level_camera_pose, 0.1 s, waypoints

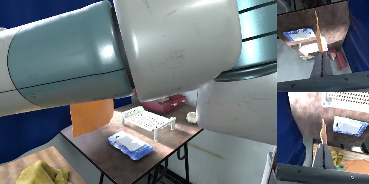R -126 171 822, -36 90 -25, 71 9 -70, 3. L -279 167 667, 48 66 57, -71 -9 70, 3. Base. Camera 461, 0 27 96, 100 -1 0
R468543456464590475571509430003 L430542417548566557429491570003 B500500500

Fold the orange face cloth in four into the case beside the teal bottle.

R468543455464590475571509430000 L430542417548567557429491570000
